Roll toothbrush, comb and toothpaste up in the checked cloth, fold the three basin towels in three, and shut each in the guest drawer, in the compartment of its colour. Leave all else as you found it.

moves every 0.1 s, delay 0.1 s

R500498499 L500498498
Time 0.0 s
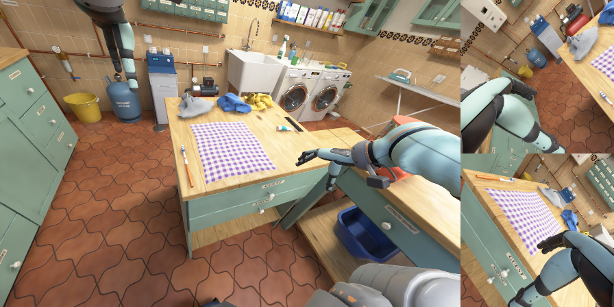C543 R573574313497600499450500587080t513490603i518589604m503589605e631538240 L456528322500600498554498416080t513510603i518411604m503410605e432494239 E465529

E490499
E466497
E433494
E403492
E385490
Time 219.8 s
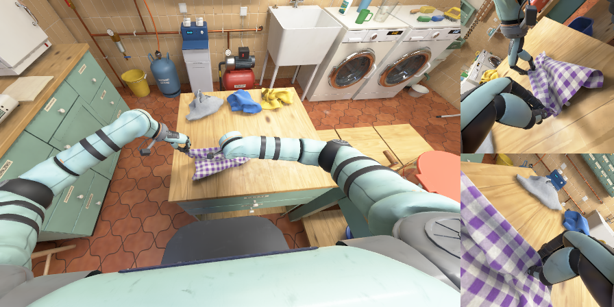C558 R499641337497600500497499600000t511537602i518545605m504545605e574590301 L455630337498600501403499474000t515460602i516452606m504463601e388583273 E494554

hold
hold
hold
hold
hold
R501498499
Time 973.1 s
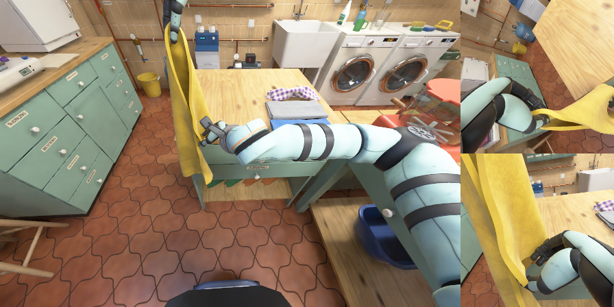C550 R482578325423562517531512594027t513519604i518559605m504560605e583554294 L471519338477592469536479409000t513468604i518454604m503458606e441498279 E497534

hold
hold
hold
hold
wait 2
R499499495
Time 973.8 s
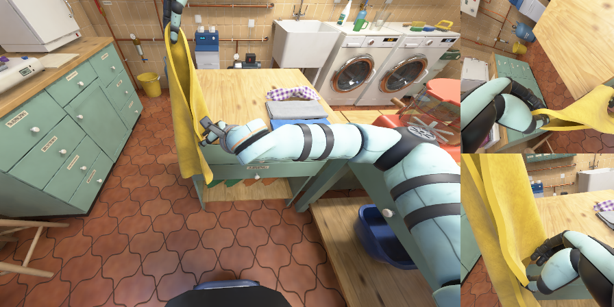C550 R482578325423562517531512594027t513519604i518559605m504560605e583554294 L471519338477592469536479409000t513468604i518454604m503458606e441498279 E497534

R498499491e498507500
R498498489e498510499
R499497490e498509499
R499497493
hold
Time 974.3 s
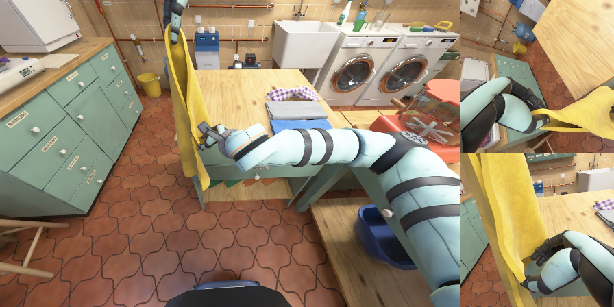C550 R482578321423562517531512594027t513519604i518559605m504560605e582557294 L471519338477592469536479409000t513468604i518454604m503458606e441498279 E497534

hold
hold
hold
hold
hold
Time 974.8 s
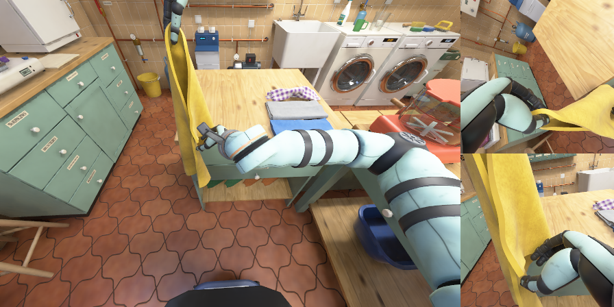C550 R482578321423562517531512594027t513519604i518559605m504560605e582557294 L471519338477592469536479409000t513468604i518454604m503458606e441498279 E497534

hold
hold
hold
hold
hold
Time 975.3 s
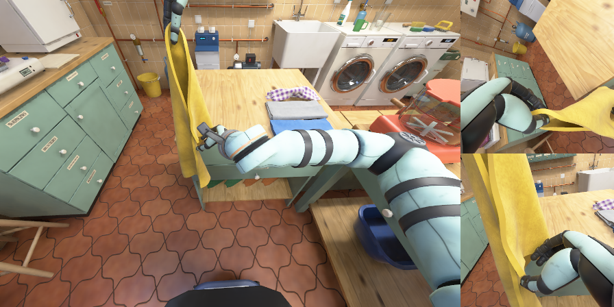C550 R482578321423562517531512594027t513519604i518559605m504560605e582557294 L471519338477592469536479409000t513468604i518454604m503458606e441498279 E497534

hold
hold
hold
hold
hold
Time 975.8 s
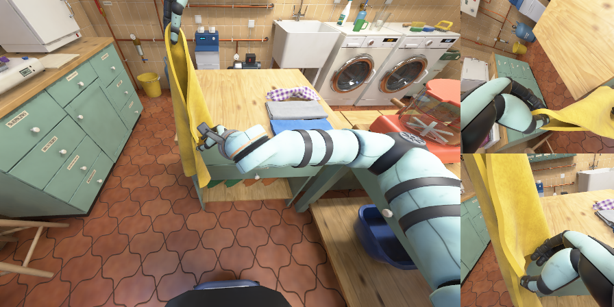C550 R482578321423562517531512594027t513519604i518559605m504560605e582557294 L471519338477592469536479409000t513468604i518454604m503458606e441498279 E497534

hold
hold
hold
hold
hold
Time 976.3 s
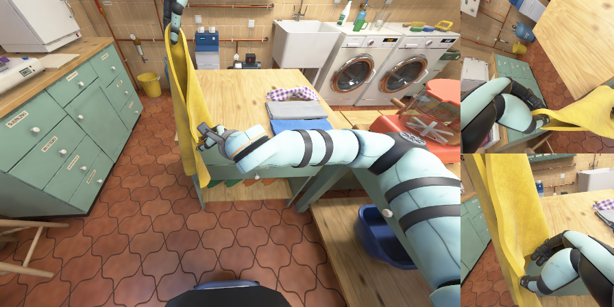C550 R482578321423562517531512594027t513519604i518559605m504560605e582557294 L471519338477592469536479409000t513468604i518454604m503458606e441498279 E497534

hold
hold
hold
hold
hold
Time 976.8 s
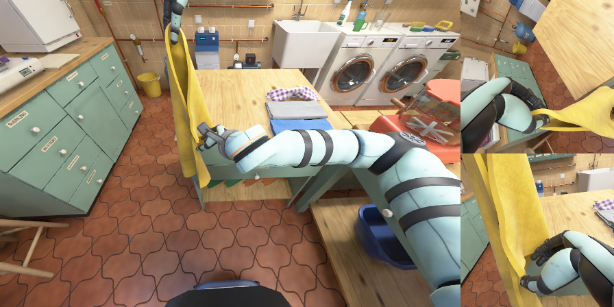C550 R482578321423562517531512594027t513519604i518559605m504560605e582557294 L471519338477592469536479409000t513468604i518454604m503458606e441498279 E497534

hold
hold
hold
hold
hold
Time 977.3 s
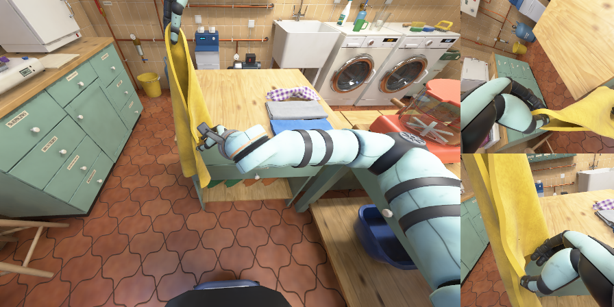C550 R482578321423562517531512594027t513519604i518559605m504560605e582557294 L471519338477592469536479409000t513468604i518454604m503458606e441498279 E497534

hold
hold
hold
hold
hold
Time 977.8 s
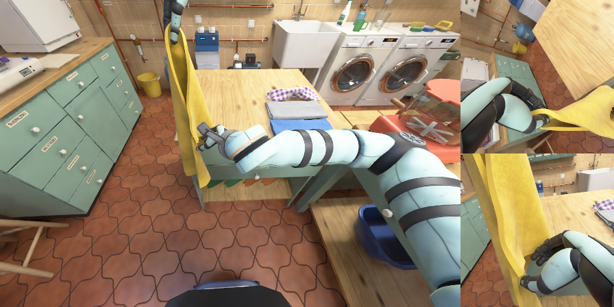C550 R482578321423562517531512594027t513519604i518559605m504560605e582557294 L471519338477592469536479409000t513468604i518454604m503458606e441498279 E497534

hold
R501498498502504501500e496512499
R501498498503509502500e491522499
R501498497503510502500e487526498
R500498497503510502500e483536495
R500498497504511502500e478546490
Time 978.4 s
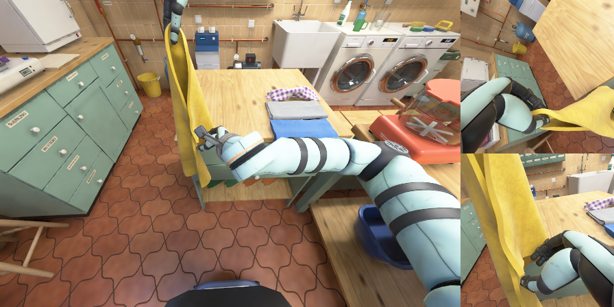C550 R482578321424560527541510591027t513519604i518559605m504560605e578565294 L471519338477592469536479409000t513468604i518454604m503458606e441498279 E497534

R501498497504511502500e475549486
R501498497504511502500e474545483
R500499497504511502500e473539482
R500499497503511502500e474533481
R500500497503511502500e476527481
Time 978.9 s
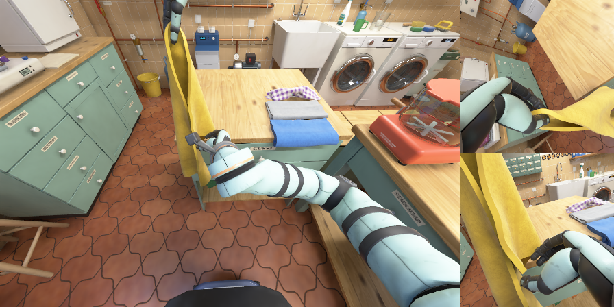C550 R482577321430554545558507581027t513519604i518559605m504560605e565588286 L471519338477592469536479409000t513468604i518454604m503458606e441498279 E497534

R499499497504511502500e477522482
R500499496504511502500e478519483
R500499496504510502500e479517484
R500499497504510502500e480513485
R500499497503511502500e481510485
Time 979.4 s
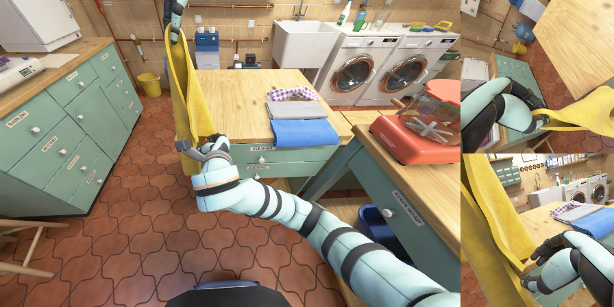C550 R482577320438549562573505569027t513519604i518559605m504560605e551601276 L471519338477592469536479409000t513468604i518454604m503458606e442498279 E497534

R500498497503510502500e483508487
R500498498502506501500e491504492
Re498501498
R500499499
hold
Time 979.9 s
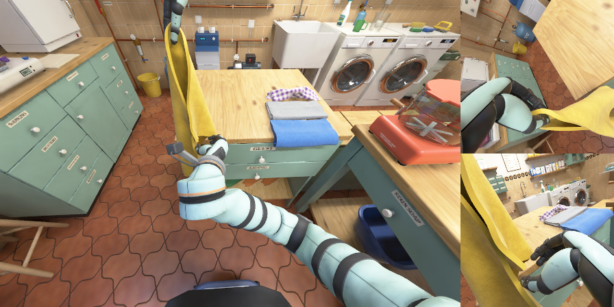C550 R482577321446545572581504558027t513519604i518559605m504560605e544605270 L471519338477592469536479409000t513468604i518454604m503458606e442498279 E497534

hold
hold
hold
hold
hold
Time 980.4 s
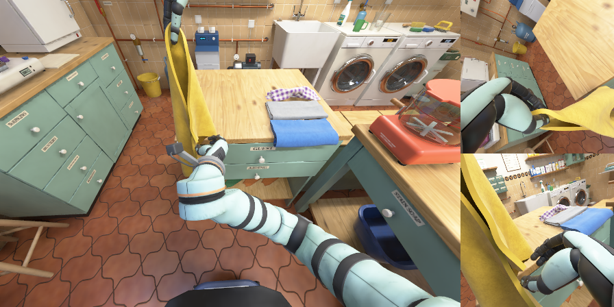C550 R482577320446545571581504558027t513519604i518559605m504560605e544605270 L471519338477592469536479409000t513468604i518454604m503458606e442498279 E497534

hold
hold
hold
hold
hold
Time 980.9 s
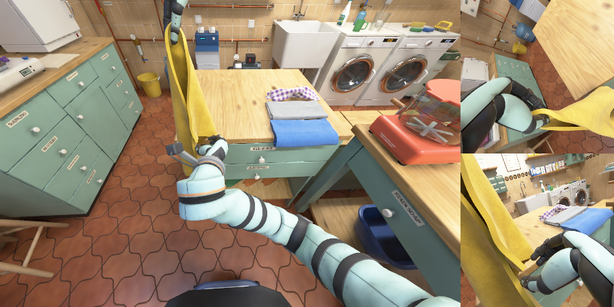C550 R482577320446545571581504558027t513519604i518559605m504560605e544605270 L471519338477592469536479409000t513468604i518454604m503458606e442498279 E497534

R499495497
R497491496
R496489496
R496489497
R496486499
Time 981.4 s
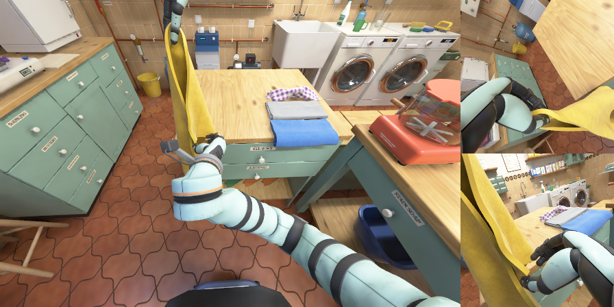C550 R481574319446545571581504558027t513519604i518559605m504560605e541605270 L471519338477592469536479409000t513468604i518454604m503458606e442498279 E497534

R495483501e493489509
R495484504e496487513
R496487506
R498493504
hold
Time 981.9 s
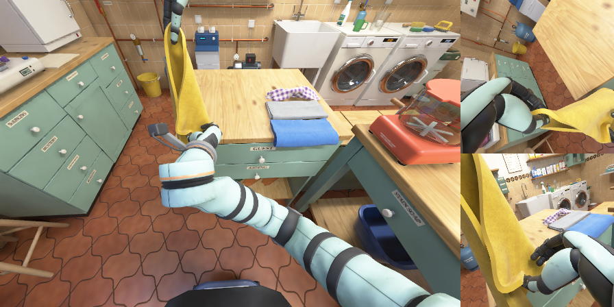C550 R478567322446545571581504558027t513519604i518559605m504560605e536600273 L471519338477592469536479409000t513468604i518454604m503458606e442498279 E497534

hold
R500498498
R500498499
hold
hold
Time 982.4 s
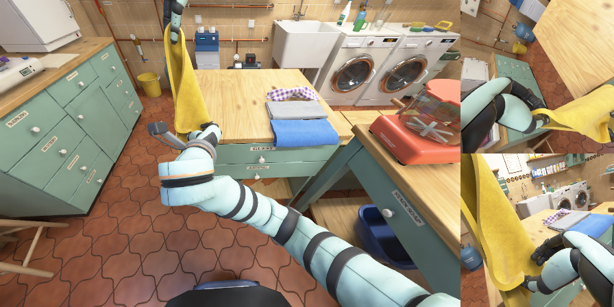C550 R478567322446545571581504558027t513519604i518559605m504560605e536600273 L471519338477592469536479409000t513468604i518454604m503458606e442498279 E497534

hold
hold
hold
hold
hold
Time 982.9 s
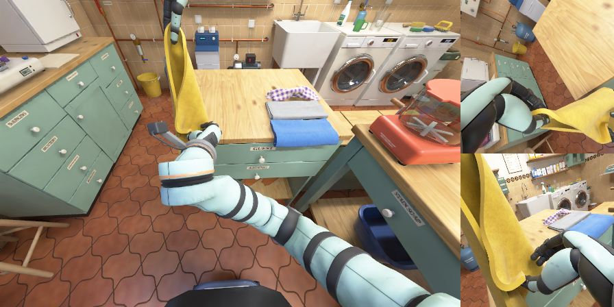C550 R478567322446545571581504558027t513519604i518559605m504560605e536600273 L471519338477592469536479409000t513468604i518454604m503458606e442498279 E497534

hold
hold
hold
hold
hold
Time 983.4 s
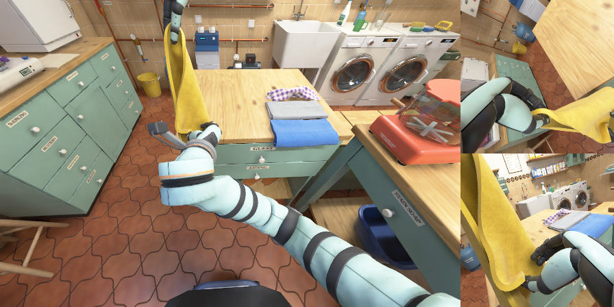C550 R478567322446545571581504558027t513519604i518559605m504560605e536600273 L471519338477592469536479409000t513468604i518454604m503458606e442498279 E497534

hold
hold
hold
hold
hold
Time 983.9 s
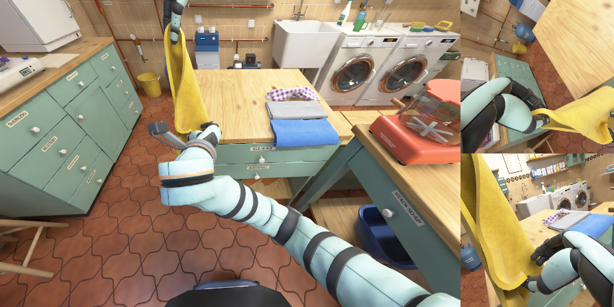C550 R478567322446545571581504558027t513519604i518559605m504560605e536600273 L471519338477592469536479409000t513468604i518454604m503458606e442498279 E497534

hold
hold
hold
hold
hold
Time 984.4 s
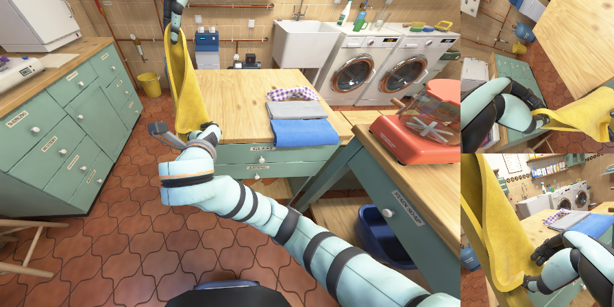C550 R478567322446545571581504558027t513519604i518559605m504560605e536600273 L471519338477592469536479409000t513468604i518454604m503458606e442498279 E497534

hold
hold
hold
hold
hold
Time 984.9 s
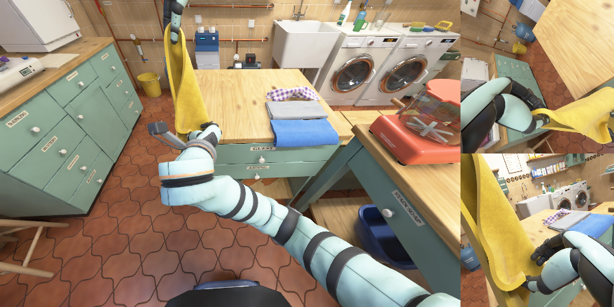C550 R478567322446545571581504558027t513519604i518559605m504560605e536600273 L471519338477592469536479409000t513468604i518454604m503458606e442498279 E497534

hold
hold
hold
hold
hold
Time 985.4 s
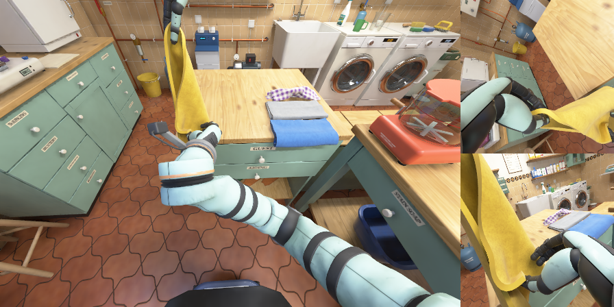C550 R478567322446545571581504558027t513519604i518559605m504560605e536600273 L471519338477592469536479409000t513468604i518454604m503458606e442498279 E497534

hold
hold
hold
hold
hold
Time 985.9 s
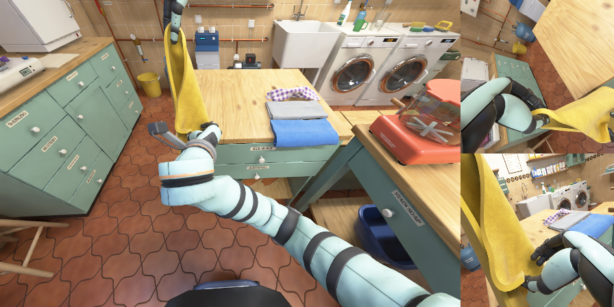C550 R478567322446545571581504558027t513519604i518559605m504560605e536600273 L471519338477592469536479409000t513468604i518454604m503458606e442498279 E497534

hold
hold
hold
hold
hold
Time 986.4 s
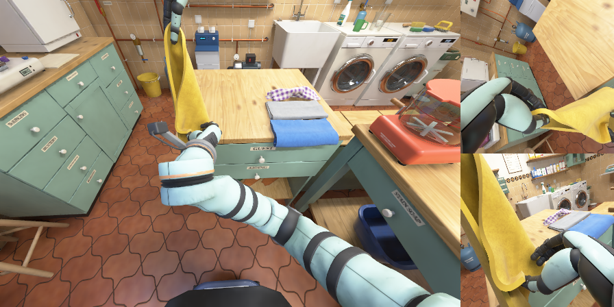C550 R478567322446545571581504558027t513519604i518559605m504560605e536600273 L471519338477592469536479409000t513468604i518454604m503458606e442498279 E497534

hold
hold
hold
hold
hold
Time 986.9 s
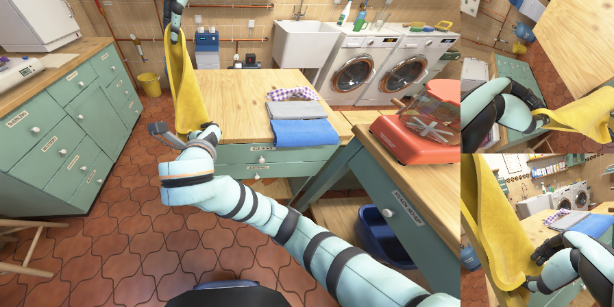C550 R478567322446545571581504558027t513519604i518559605m504560605e536600273 L471519338477592469536479409000t513468604i518454604m503458606e442498279 E497534

hold
hold
hold
hold
hold
